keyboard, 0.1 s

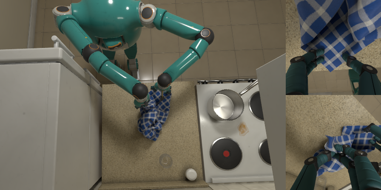R -11 1026 147, 3 99 -10, 75 5 66, 0, tips 0 -2 144, 12 10 144, -12 4 147. L 103 1135 252, 0 100 0, -100 0 9, 45, tips 0 32 145, 12 -30 146, -12 -31 146. Camera 1152, -1 98 19, 100 1 0

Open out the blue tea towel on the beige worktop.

L> x6 thumb 0 -4 0 index 0 4 0 middle 0 5 0
